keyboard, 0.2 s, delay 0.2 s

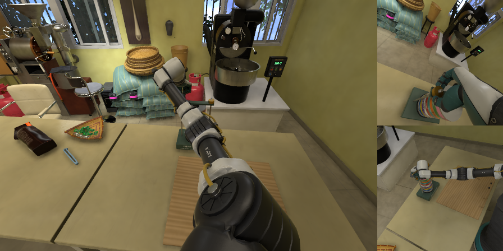R -43 424 760, -1 100 -1, 30 1 96, 23, tips 16 28 124, 23 66 125, 6 66 126, -10 40 63, -21 39 56. Base. Head -62 38. Camera 748, 0 63 78, 100 0 0

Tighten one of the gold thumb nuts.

> d1 x15 thumb 0 2 0 middle 0 -1 -1 ring 0 0 -1 little 0 1 -1
